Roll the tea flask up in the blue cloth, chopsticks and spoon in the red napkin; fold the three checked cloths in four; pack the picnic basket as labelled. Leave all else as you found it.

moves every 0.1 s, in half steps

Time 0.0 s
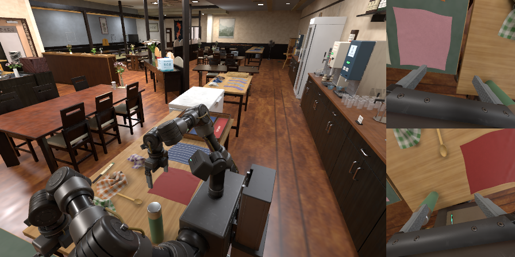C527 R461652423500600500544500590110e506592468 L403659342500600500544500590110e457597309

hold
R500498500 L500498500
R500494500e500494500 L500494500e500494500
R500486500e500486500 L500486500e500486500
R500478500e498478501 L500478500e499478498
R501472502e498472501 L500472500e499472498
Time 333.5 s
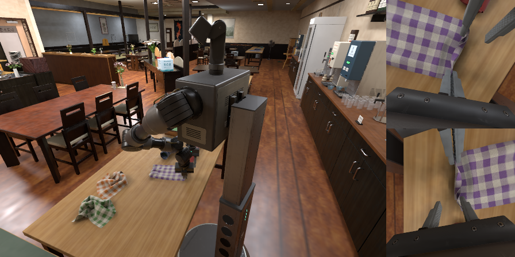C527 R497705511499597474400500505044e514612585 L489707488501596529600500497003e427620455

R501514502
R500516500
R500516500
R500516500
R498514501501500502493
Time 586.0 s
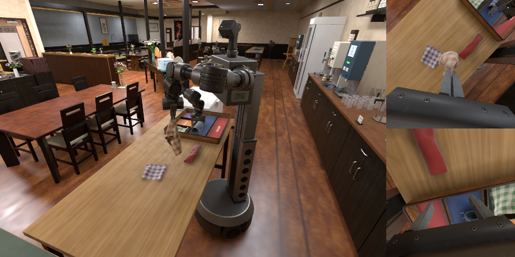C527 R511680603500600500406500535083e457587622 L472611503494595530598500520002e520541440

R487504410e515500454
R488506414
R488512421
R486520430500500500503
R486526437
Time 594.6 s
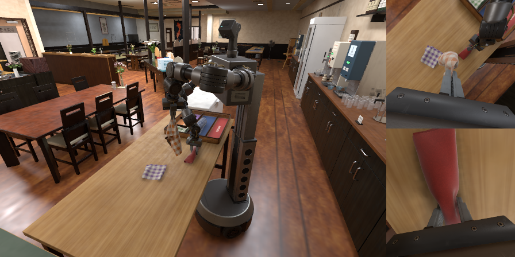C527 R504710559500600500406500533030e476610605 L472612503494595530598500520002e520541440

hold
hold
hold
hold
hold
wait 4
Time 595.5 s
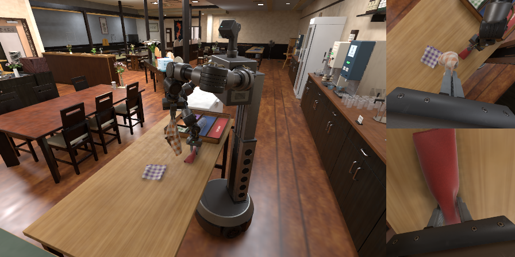C527 R504710559500600500406500533030e476610605 L472612503494595530598500520002e520541440

hold
hold
hold
hold
hold
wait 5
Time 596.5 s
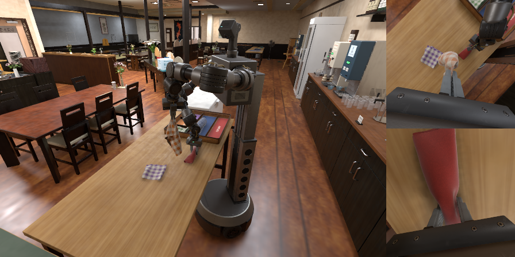C527 R504710559500600500406500533030e476610605 L472612503494595530598500520002e520541440

hold
hold
hold
hold
R500500500500500500495
hold
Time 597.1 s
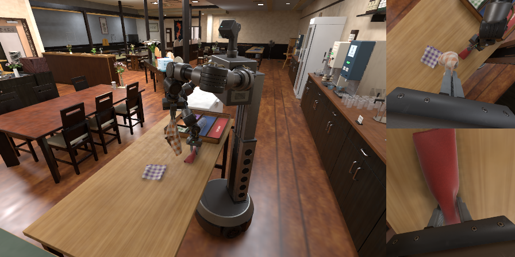C527 R504710559500600500406500533030e476610605 L472612503494595530598500520002e520541440

R500500500500500500495
R500502500500500500495
hold
hold
R500500500500500500495
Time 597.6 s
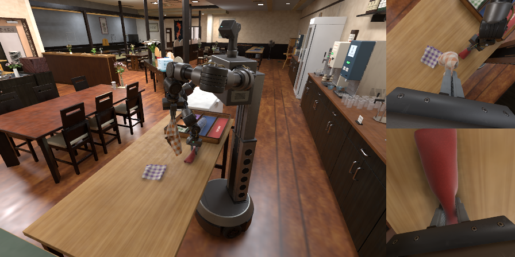C527 R504710559500600500406500533022e476610605 L472611503494595530598500520002e520541440

hold
hold
hold
hold
hold
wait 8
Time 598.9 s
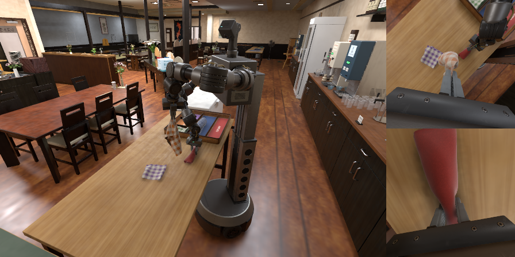C527 R504710559500600500406500533022e476610605 L472612503494595530598500520002e520541440

R500498500
R498496501
R498494501
R500492500
R502492499
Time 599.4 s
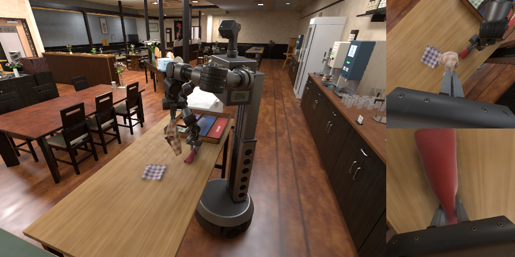C527 R504709559500600500406500533022e476610605 L472612503494595530598500520002e520541440

R500490500
R501488502
R501484502
R501482502
R501482502
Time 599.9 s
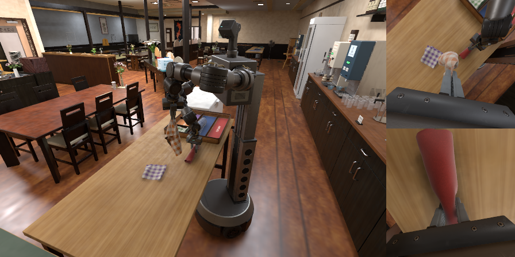C527 R504706559500600500406500533022e474608605 L472612503494595530598500520002e520541440

R502482503
R502484503
R501488502
hold
hold
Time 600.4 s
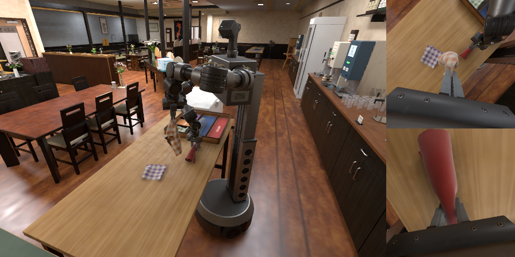C527 R504702560500600500406500533022e473607605 L472612503494595530598500520002e520541440

hold
hold
hold
hold
hold
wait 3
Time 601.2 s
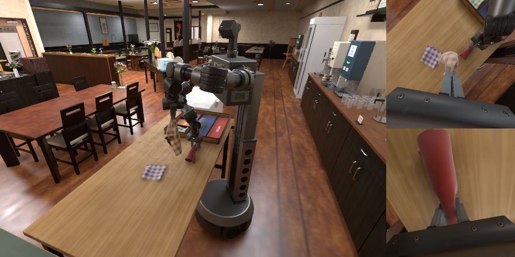C527 R504702560500600500406500533022e473607605 L472612503494595530598500520002e520541440

hold
R501490502500498500500
R501480504
R500468507500496500500
R500460507500496500500e484472498
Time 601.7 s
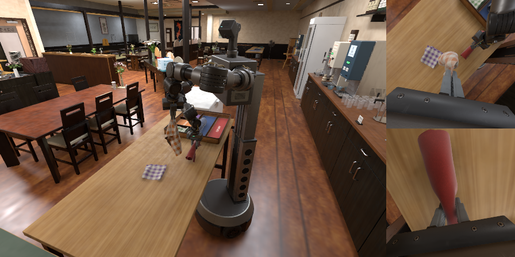C527 R504699561500600500405500531022e472605606 L472612503494595530598500520002e520541440

R501456509500494500500e483466497
R502456511
R502456511500496500500
R501458512500494500500e484462494
R500464517501490502500e482452491
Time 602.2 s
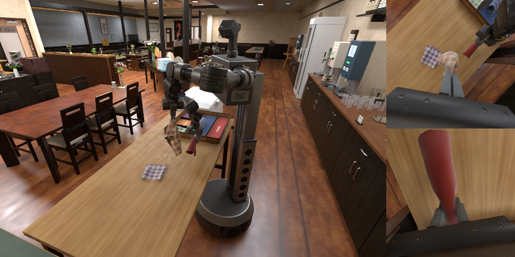C527 R505688563500600499404500527022e467596605 L472612503494595530598500520002e520541440

R501470526501486502500e483458497
R503478537499480503500
R503486547501474504500
R503490551500472507500
R503492551500472507500
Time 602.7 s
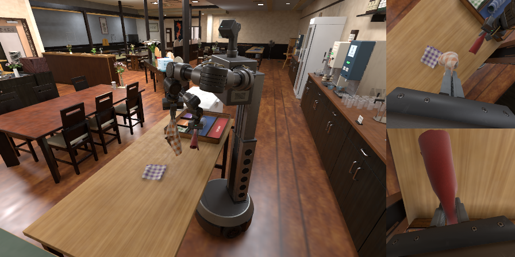C527 R505682574496600499400496506022e464590607 L472612503494595530598500520002e520541440

R503492551500472507500
R504492548501470504500e489478505
R503492547501472504500e489466495
R501490548500472507500e491474501
R502490549500472507500e492488510
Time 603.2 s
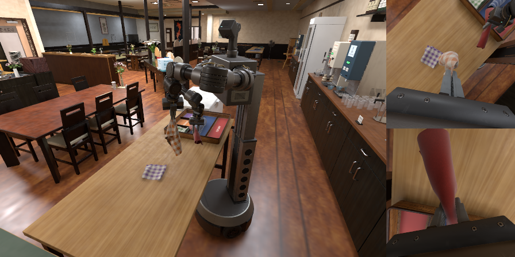C527 R505680587490599497402490480022e461585609 L472611503494595531598500520002e520541440

R503492551502472506500e495498513
R504492553501472504500e493500512
R503488551499472506500e495502511
R505490550500472507500e498504508
R505490547500472507500e501504504
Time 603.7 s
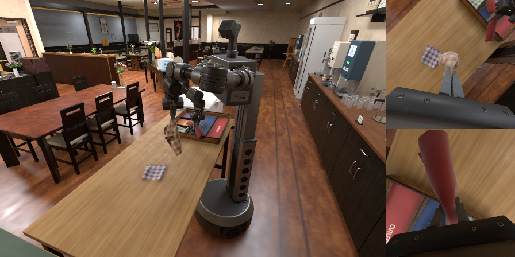C527 R506677598487599494410485459022e460585613 L472611503494595530598500520002e520541440

R505492540501476504500e502502499
R503494529499484503500e500496493
R500496514499492503500e500492490
hold
hold
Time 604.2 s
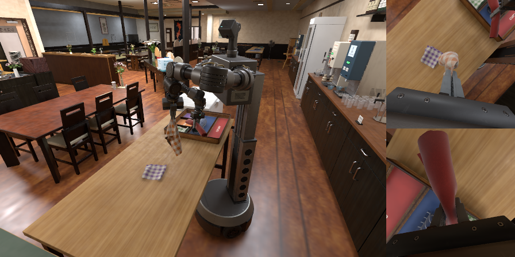C527 R506676604485598492416483448022e460584612 L472612503494595530598500520002e520541440

hold
hold
hold
hold
hold
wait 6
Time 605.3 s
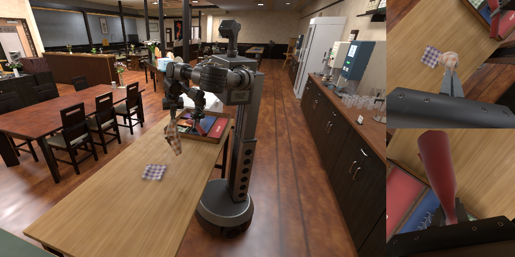C527 R506676604485598492416483448022e460584612 L472612503494595530598500520002e520541440

B500500499
B500500496
B500500493
B500500491
B500500489
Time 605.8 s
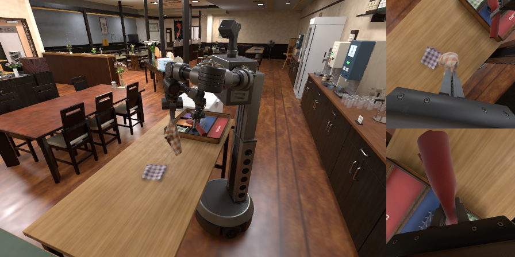C527 R507676606485598492415483450022e460584614 L471612505495595531598500518002e518541441

B500500487
B500500485
B500500484
B500500483
B500500483
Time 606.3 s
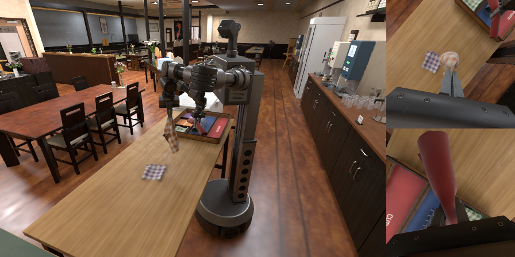C527 R508676609484598493413483454022e462584620 L467612510496595531599500513002e510541444

B500500483
B500500484
B500500485
B500500486
B500500488
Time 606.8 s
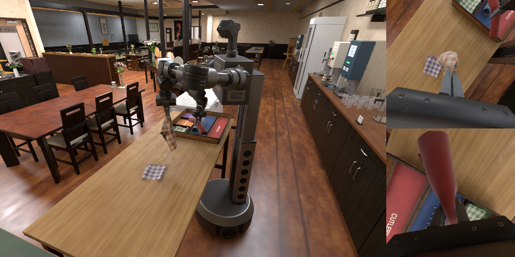C527 R510676613484598494410483460022e465584627 L462612518498595531600500507002e502541448

B500500490
B500500492
B500500494
hold
B500500499
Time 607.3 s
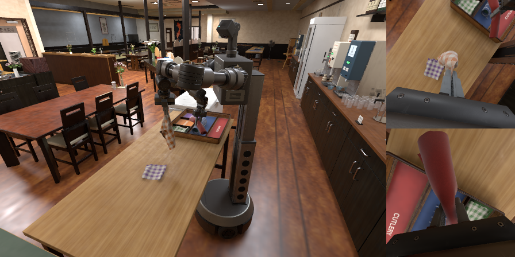C527 R510676615484598494409483462022e466584630 L461612521499595531600500504002e498541450

B500500498
B500500495
B500500492
B500500490
B500500488
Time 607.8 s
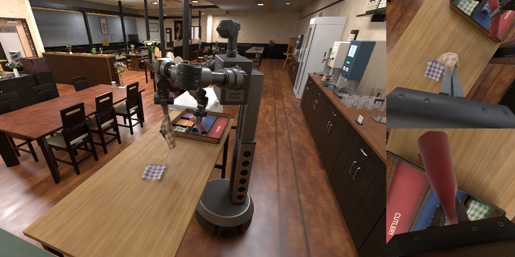C527 R511676616484598495408483464022e467584632 L460612523500595531600500502002e495541452

B500500486
B500500485
B500500484
B500500483
B500500483
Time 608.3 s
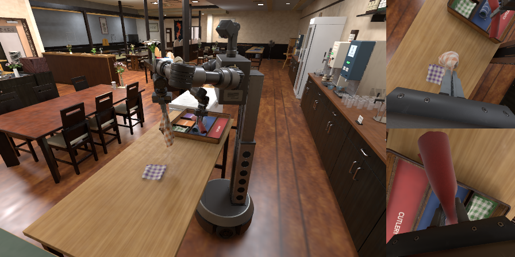C527 R513676620483598496406483469022e470584638 L456612530501595531600500496002e488541457

B500500484
B500500484
B500500485
B500500487
B500500489
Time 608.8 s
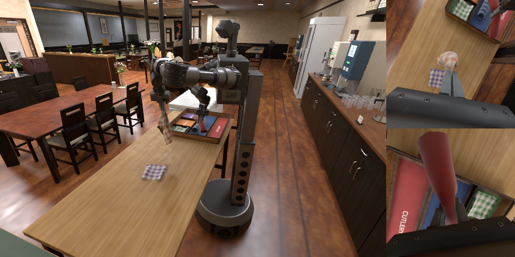C527 R515676624483598496405483475022e473584644 L453612537503595531600500490002e480541462

B500500491
B500500493
B500500496
hold
B500500498
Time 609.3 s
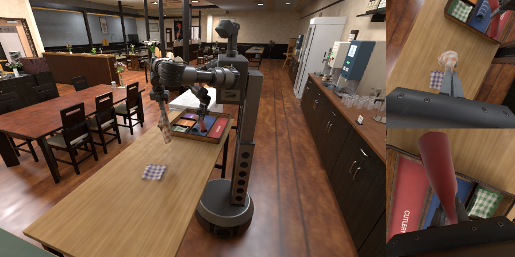C527 R516676625483598497404483477022e474584647 L452612540504595531599500488002e478541464

B500500496
B500500494
B500500491
B500500489
B500500487
